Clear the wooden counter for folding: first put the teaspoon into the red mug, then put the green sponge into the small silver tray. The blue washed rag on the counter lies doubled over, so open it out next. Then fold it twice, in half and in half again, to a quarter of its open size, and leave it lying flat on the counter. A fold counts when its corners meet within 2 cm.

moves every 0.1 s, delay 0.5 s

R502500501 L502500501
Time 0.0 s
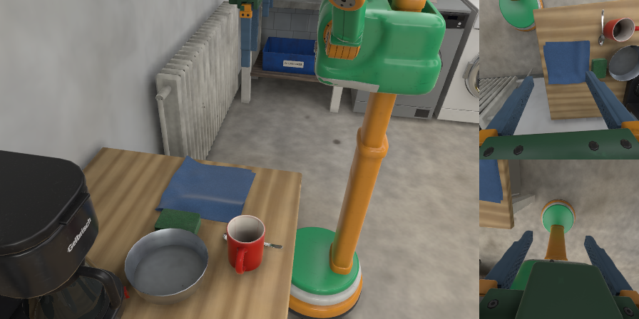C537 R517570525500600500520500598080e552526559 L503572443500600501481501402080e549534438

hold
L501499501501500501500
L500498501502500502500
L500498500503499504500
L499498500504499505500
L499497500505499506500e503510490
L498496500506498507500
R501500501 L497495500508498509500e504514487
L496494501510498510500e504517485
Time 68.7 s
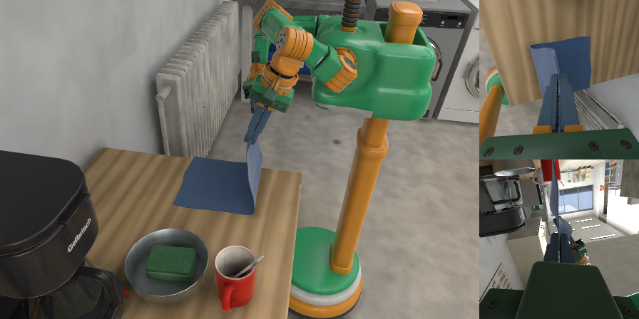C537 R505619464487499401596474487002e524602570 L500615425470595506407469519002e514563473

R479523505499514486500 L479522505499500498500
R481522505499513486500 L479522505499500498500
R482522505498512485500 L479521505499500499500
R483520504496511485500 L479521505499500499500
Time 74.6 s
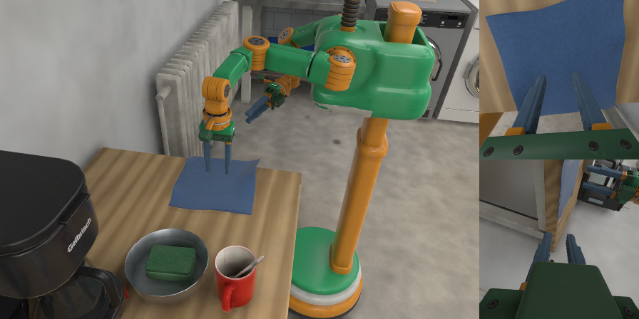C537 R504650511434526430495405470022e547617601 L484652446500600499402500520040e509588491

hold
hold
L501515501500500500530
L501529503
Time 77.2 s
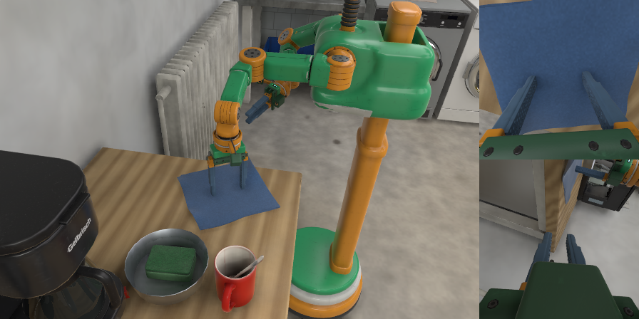C537 R504650511434526430495405470022e547617601 L492662438500600500410500457070e507594485

L510503497500481500500
L510502497500481500500
L511502496499481500500
L512503496499481500500
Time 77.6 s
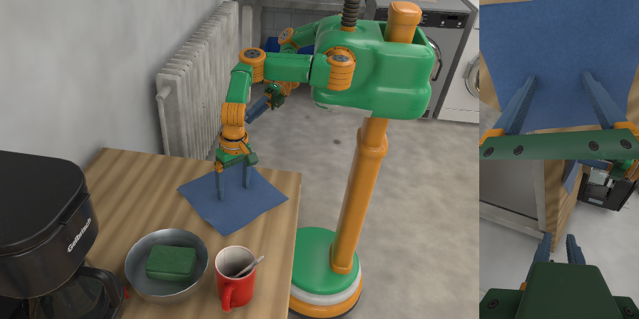C537 R504650511434526430495405470022e547617601 L495662436500600500423500436070e507593485

L513503496500481500500
L516503496500481500500
L520503495500482500500
L525502493500484499500
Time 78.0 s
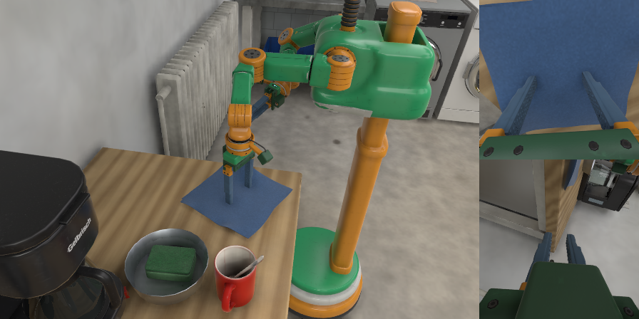C537 R504650511434526430495405470022e547617601 L498662435499600500444499417070e506593484

L528502493499490499500
L526503494499495499500
L517503497
L508502499
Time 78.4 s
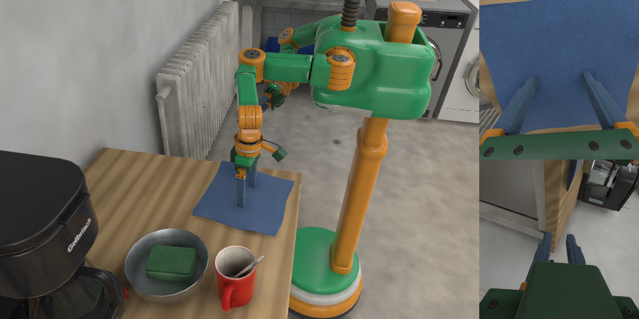C537 R504650511434526430495405470022e547617601 L505662433499600500469500405070e506593483

hold
hold
L503489498499505501500
L506477496499510503500
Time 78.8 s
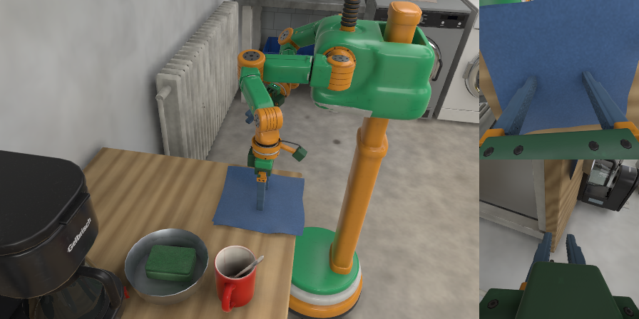C537 R504650511434526430495405470022e547617601 L514662431499600500479500402070e506593480

L508481496498513505500e501484494
L509491496498515505500
L509497496498517505500
L508499495498517505500
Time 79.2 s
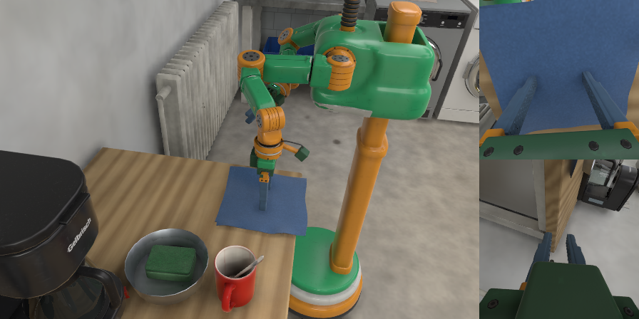C537 R504650511434526430495405470022e547617601 L515660431499600499476499403070e506592480

L509499495498517505500
L509499496498517505500
L509499496498517506500
L509499496498517506500
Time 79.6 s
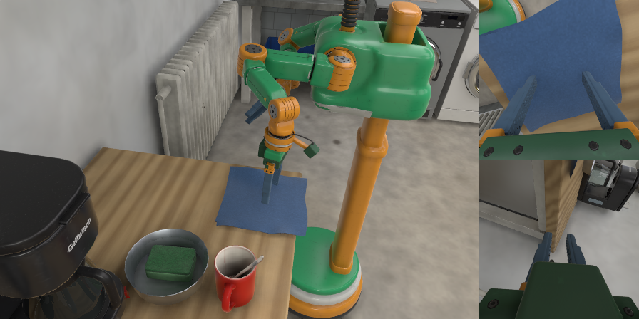C537 R504650511434526430495405470022e547617601 L518655429491600498456494411070e506587476

L509499496498516505500
L509499496497516505500
L510499497497517506500
L510499497497517506500
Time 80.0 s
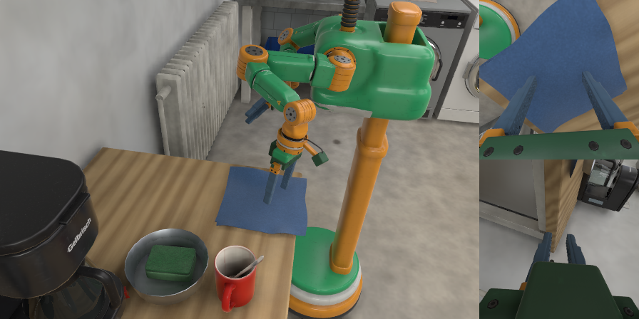C537 R504650511434526430495405470022e547617601 L522655426480598499433486427070e506586469

L510499496497516507500
L510500497497515507500
L511500497496515508500
L512500497496515508500
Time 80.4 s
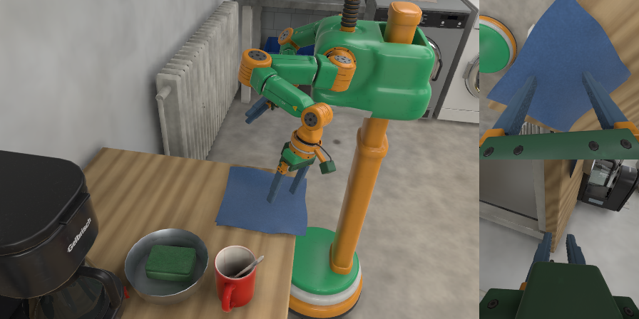C537 R504650511434526430495405470022e547617601 L525654424473596501420478444070e508586460

L512500497495515509500e517497473
L512500498495514509500e521493473
L513500498495513510500e524492473
L514500499495513511500e526497473
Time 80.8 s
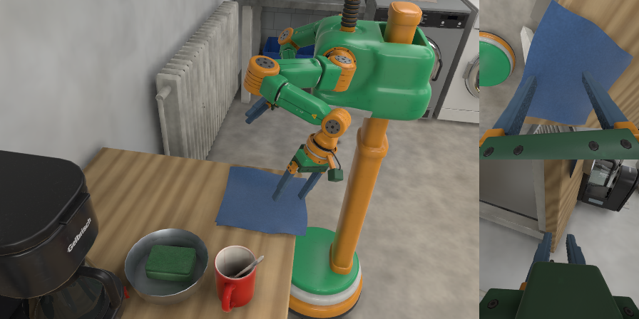C537 R504650511434526430495405470022e547617601 L530654422461592504412464468070e512586449

L514501499495513511500e528503475
L514503499494512511500e530504477
L514506501495511512500e531506479
L513510504496510513500
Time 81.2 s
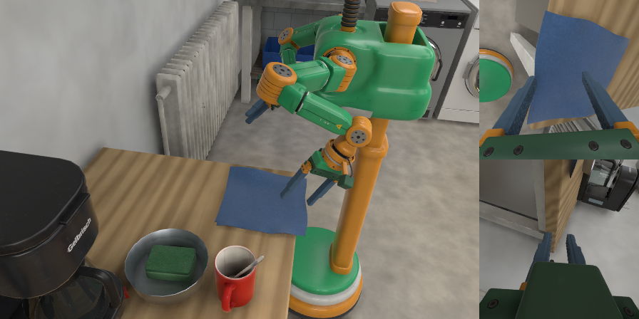C537 R504650511434526430495405470022e547617601 L535654421449586507414449490070e521584436

L513522509498507514500
L511530513500504514500
L507521510500501509500
hold
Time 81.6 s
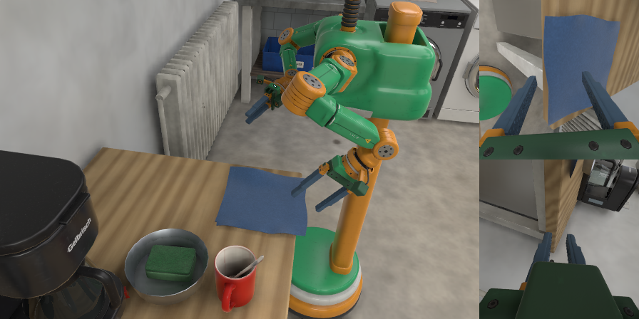C537 R504650511434526430495405470022e547617601 L541656421435575512425434509070e535586425

L501501501
hold
L499500501500500499480
L491499502
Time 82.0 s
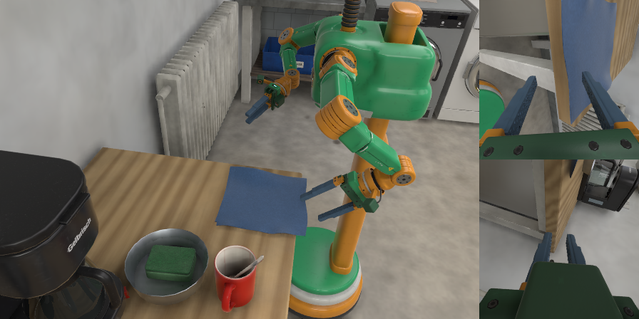C537 R504650510434526430495405470022e547617601 L544666424424563515438422513070e551596419

L483499504
L479500506
L479498505
L488487503
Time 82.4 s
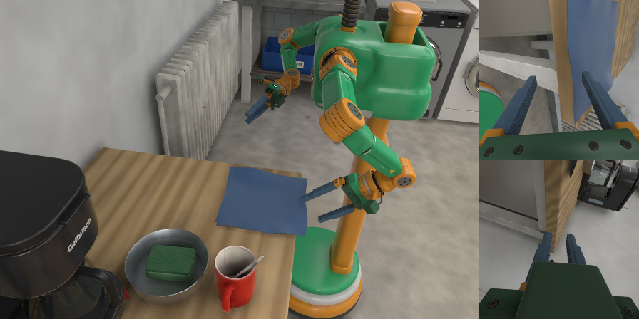C537 R504650511434526430495405470022e547617601 L543666425425564515437423513050e551595419

L496477502
L501483501
hold
hold
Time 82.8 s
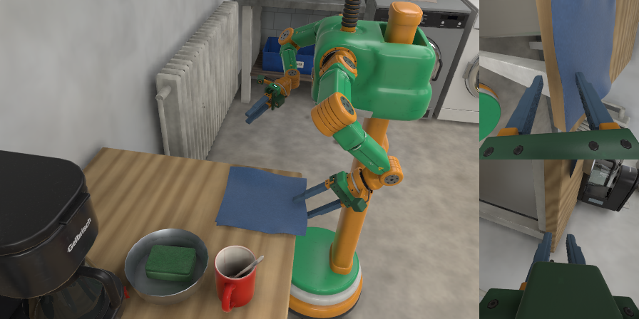C537 R504650511434526430495405470022e547617601 L535666426425565514437424513050e545591421

hold
hold
hold
hold
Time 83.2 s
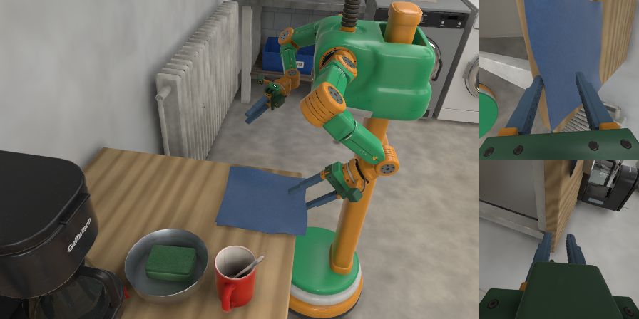C537 R504650511434526430495405470022e547617601 L534659426425565515437424513050e541588422

L500500501
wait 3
L501500500500500500460
L501500500500500500460
L501500501500500500463
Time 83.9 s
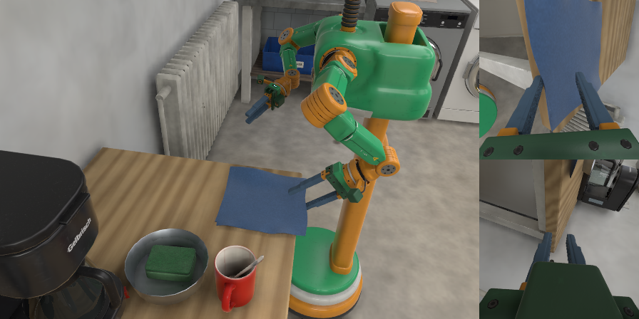C537 R504650511434526430495405470022e547617601 L534659426425564515437423513050e541588422

hold
hold
hold
hold
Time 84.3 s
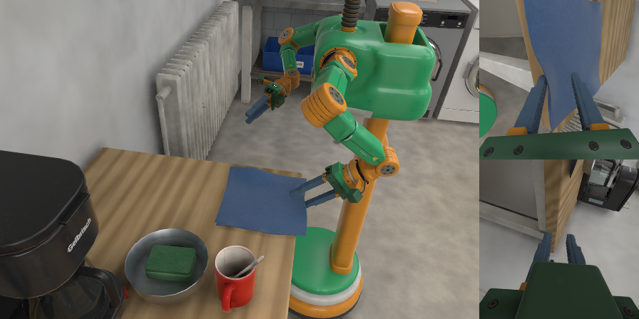C537 R504650511434526430495405470022e547617601 L534659426425564515437423513015e541589422

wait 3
L498487501498500493500
L495476502497500485500
L491473504497501483500
L488474504497501483500e461469543
L484476503497500483500e464472552
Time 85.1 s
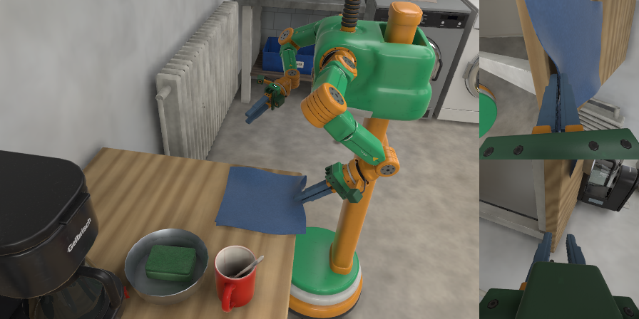C537 R504650511434526430495405470022e547617601 L534659426426565514436424513002e541589422

L481478503497499484500
L479483504497499483500
L477487504497499483500
L474491505497499484500
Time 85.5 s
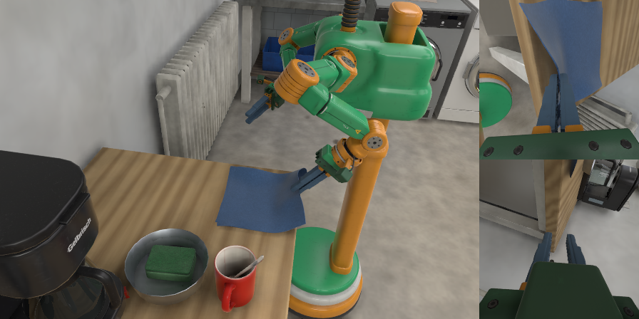C537 R504650511434526430495405470022e547617601 L530649427444582511420443517002e523576437

L473495504496499484500
L473500505496499483500
L472504505497499483500
L472508505497499484500
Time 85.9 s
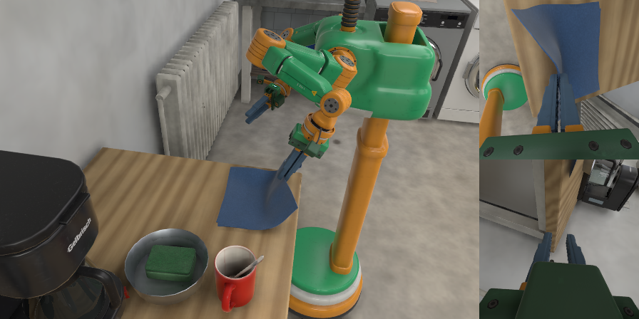C537 R504650511434526430495405470022e547617601 L521641429467594506407467518002e510573463

L472512505497499484500
L474518505497499484500
L476524504497499484500
L479531503497498485500
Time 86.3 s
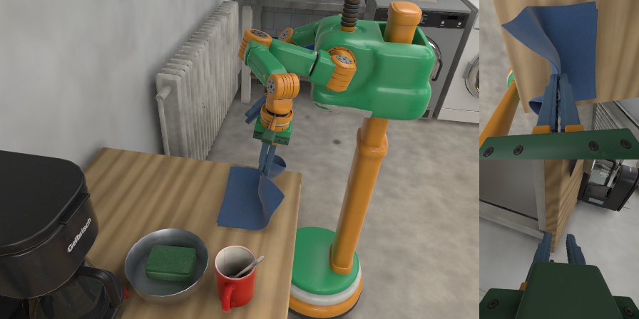C537 R504650511434526430495405470022e547617601 L507641431498600501402497518002e507581480

L483533502497498487500
L491521502498499493500
L498507501
hold
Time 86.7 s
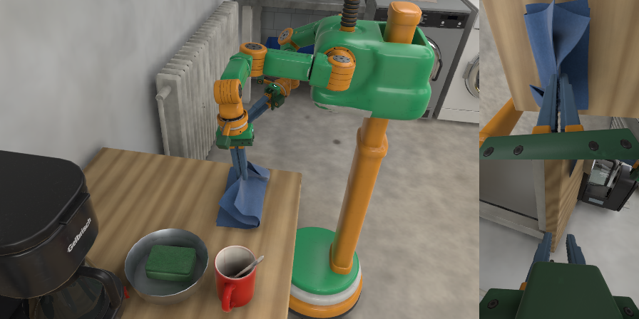C537 R504650511434526430495405470022e547617601 L497649433521598497404521516002e506591481

hold
hold
hold
hold
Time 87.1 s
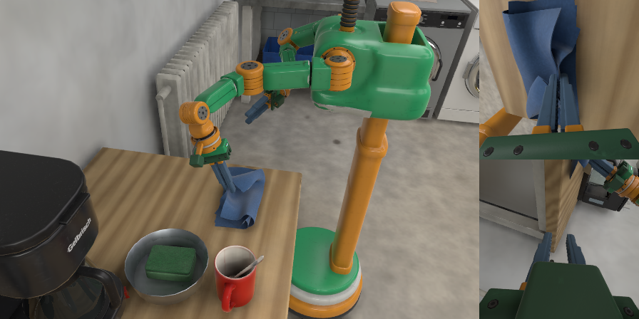C537 R504650511434526430495405470022e547617601 L492658433534594494407534514003e506598476

hold
hold
hold
L501500501500500500527
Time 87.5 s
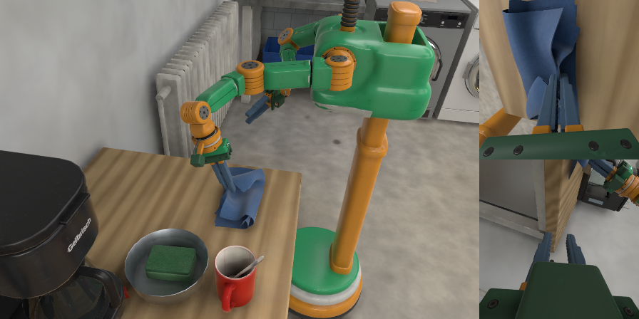C537 R504650511434526430495405470022e547617601 L493658433533594494407534514003e506598476

hold
hold
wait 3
L501499500
L497489501501501504500
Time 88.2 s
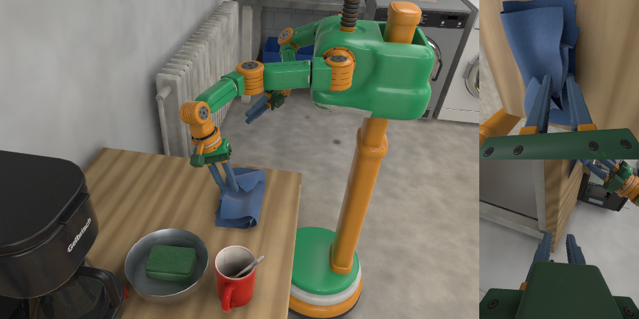C537 R504650511434526430495405470022e547617601 L493658433534594494407534514030e506598475

L492476502502502510500
L489469503502502513500
L489469503502502513500
L493479502502501509500
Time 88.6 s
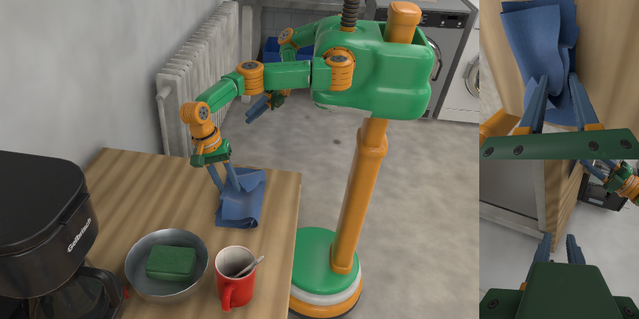C537 R504650511434526430495405470022e547617601 L493658433534594494407534514030e506598475

L498492501
hold
hold
hold
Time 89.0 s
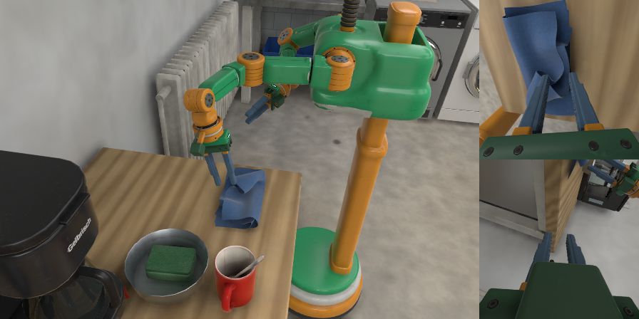C537 R504650511434526430495405470022e547617601 L488646434517599497403517517030e506589479

L514505502500495504505
L527511502500490508500
L532515502500489508500
L529516502500490507500
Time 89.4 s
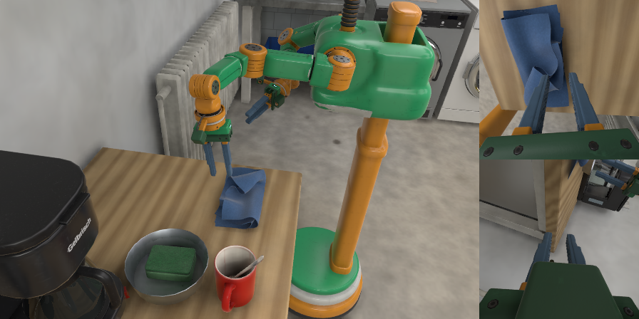C537 R504650511434526430495405470022e547617601 L487644434514599498403514517030e506588478

L520518501500492505500
L512519500
L506519500
L503517500
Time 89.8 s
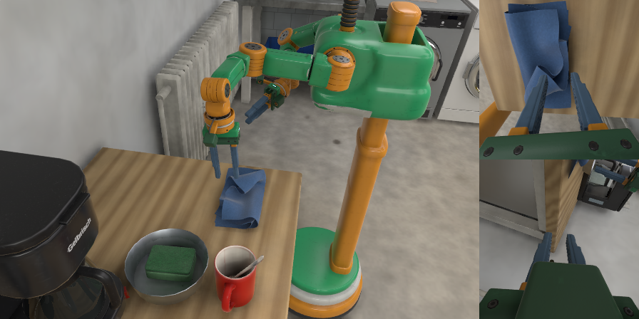C537 R504650511434526430495405470022e547617601 L494647434506600499401506508035e507588484

L502509500500499500500
hold
L502500501500500500500
hold
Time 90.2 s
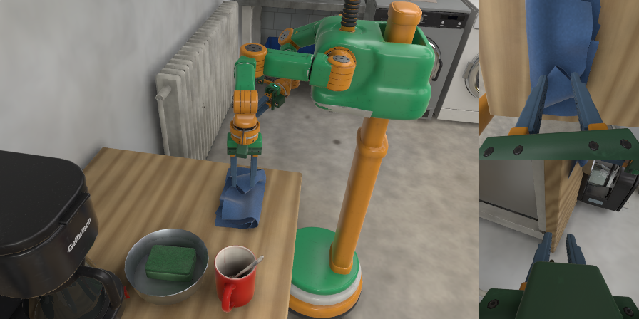C537 R504650511434526430495405470022e547617601 L501657434500600499400500499035e507592485

hold
hold
L501500500500500500497
hold
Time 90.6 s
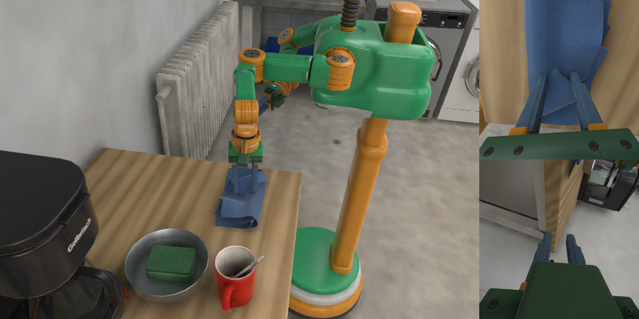C537 R504650511434526430495405470022e547617601 L501659434500600499400500499035e507593485

L501500501500500500497
L501500501
L501500501500500500497
hold
L501500500500500501497
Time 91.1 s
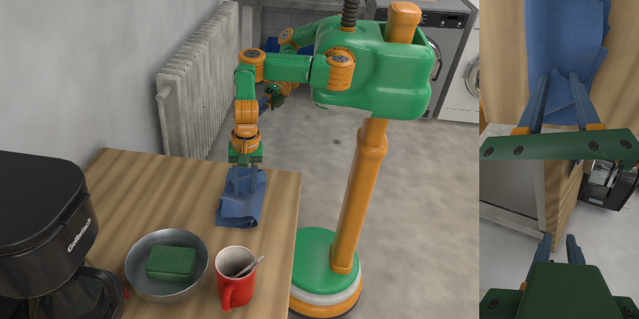C537 R504650511434526430495405470022e547617601 L501659434500600500400500499032e507593485

hold
L501499500500500500497
hold
L501500501500500500497
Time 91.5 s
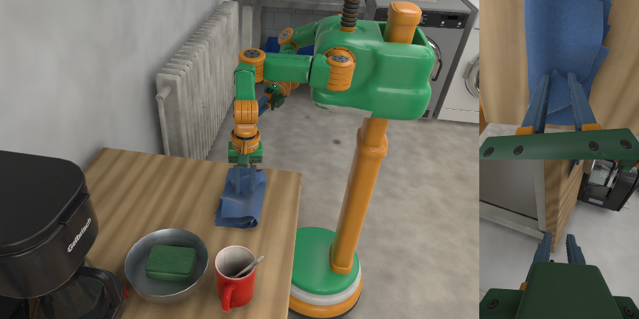C537 R504650511434526430495405470022e547617601 L501659434500600500400500499026e507594485

hold
L501500501500500500497
hold
L501499500500500500497
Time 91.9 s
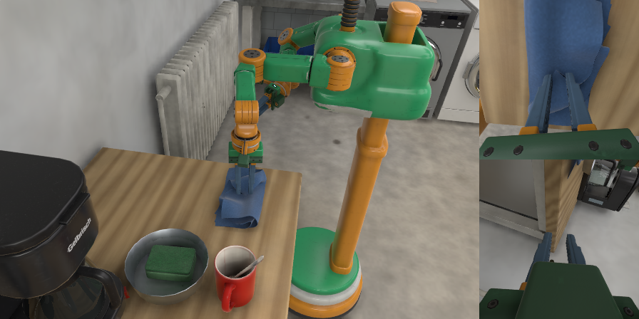C537 R504650511434526430495405470022e547617601 L501659434500600500400500499020e506593484

hold
L501500500500500500497
hold
L502500501500500500497
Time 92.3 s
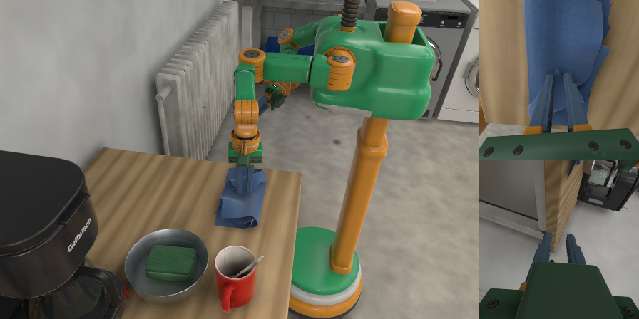C537 R504650511434526430495405470022e547617601 L501659434500600500400500499014e507594485

hold
L501499501
hold
hold
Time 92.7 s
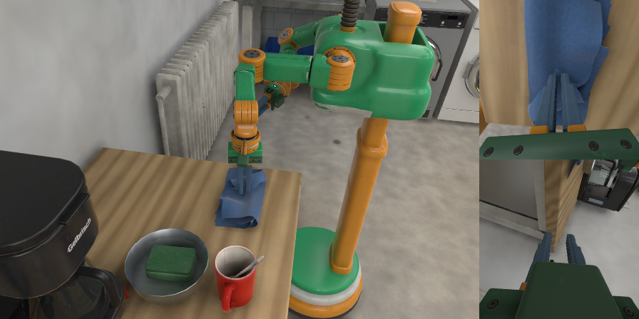C537 R504650511434526430495405470022e547617601 L501659434500600500400500499006e506594484

L496486500507502500500
L491473500515505500500
L487478501518506500500
L484490502518507500500
L483498504518507499500
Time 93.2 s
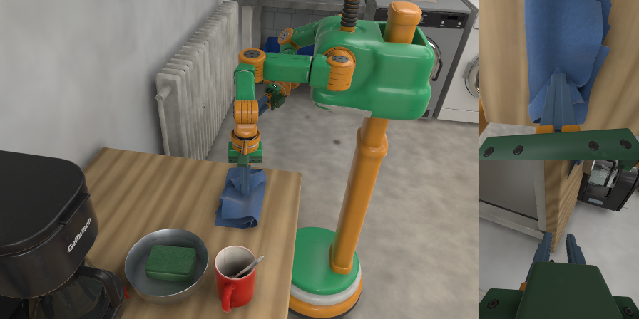C537 R504650511434526430495405470022e547617601 L501659435500600501400500499000e506593484

L483501506517506499500
L486507509515505500500e508504467
L490513512512504501500
L496516514
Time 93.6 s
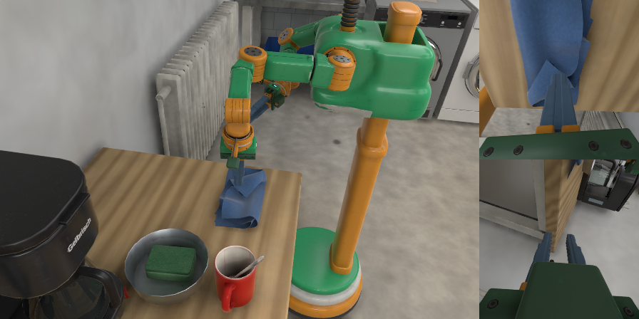C537 R504650511434526430495405470022e547617601 L495651435504596527400501509000e506588470

L501516512
L502510508500500501500
L502503504
hold
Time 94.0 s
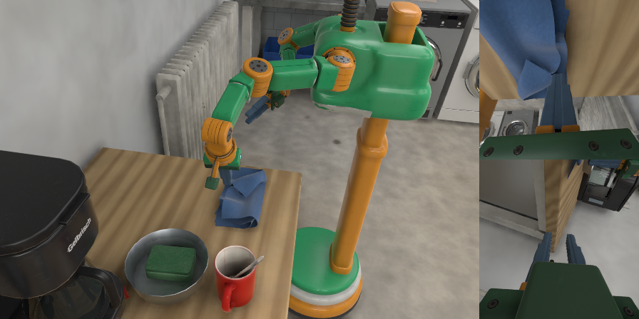C537 R504650511434526430495405470022e547617601 L490654438508589545401501516000e509590455

L501500500
hold
hold
L507499505502500500500
